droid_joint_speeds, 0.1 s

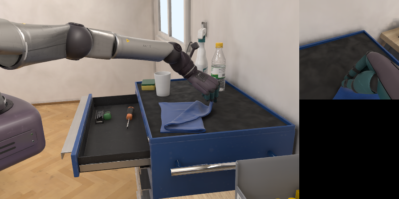R joints -21 95 -76 38 45 50 103, 821 -85 106, 47 2 -88, -5 -100 -5, 0, tips 17 41 126, 16 55 127, 7 45 63, -10 43 56, -22 42 51. Torso joints 878. Camera -91 -523 445, 74 60 -32, 62 -78 -4

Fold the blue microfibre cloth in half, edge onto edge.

[-0.28, -0.38, 0.19, 0.29, -0.07, 0.08, -0.75, 1.00, 0.000, 0.000, 0.000, 0.000, 0.000, 0.000, 0.000, 0.001, 0.010, 0.000, 0.000, 0.000, 0.000, 0.000, 0.000, 0.000]
